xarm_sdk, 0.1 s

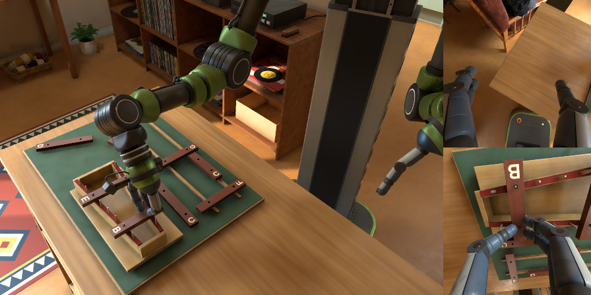R 672 -261 91, -1 -3 -100, -34 -94 3, 8, tips 0 -9 144, 12 17 147, -12 17 147. L 491 260 237, 59 6 -81, 10 -100 0, 126, tips 0 75 145, 12 -74 147, -12 -74 147. Base. Camera 1075 168 752, -66 -38 -65, -50 86 0
right.set_servo_cartesian([672.3, -261.2, 91.0, 178.0, -0.3, -20.1])
right.set_gripper_position(57)
right.move_thumb(0.0, -8.6, 143.6)
right.move_index(11.5, 16.9, 147.5)
right.move_middle(-11.5, 16.9, 147.4)
left.set_servo_cartesian([491.0, 260.4, 236.7, 179.9, -36.0, 5.7])
left.set_gripper_position(850)
left.move_thumb(0.0, 75.2, 145.4)
left.move_index(11.5, -74.1, 146.5)
left.move_middle(-11.5, -74.1, 146.5)
base.move(0.0, 0.0, 0.0)

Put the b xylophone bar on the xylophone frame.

right.set_servo_cartesian([672.4, -261.8, 92.1, 178.0, -0.2, -20.1])
right.set_gripper_position(0)
right.move_thumb(0.0, 8.9, 133.6)
right.move_index(11.5, -2.1, 139.0)
right.move_middle(-11.5, -1.6, 138.9)
left.set_servo_cartesian([491.2, 260.5, 236.5, 179.9, -36.0, 5.7])
